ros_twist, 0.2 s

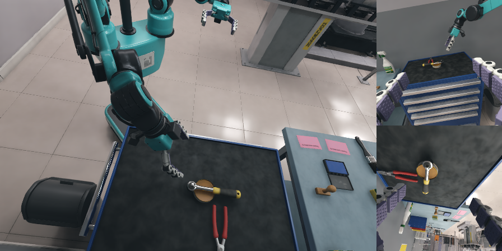R 782 -266 175, 40 37 -84, -68 73 0, 116. L 455 168 307, 67 -74 -7, -74 -67 6, 116. Camera 919 -468 694, -34 46 -82, 63 76 16

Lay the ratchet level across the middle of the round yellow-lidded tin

finished: true
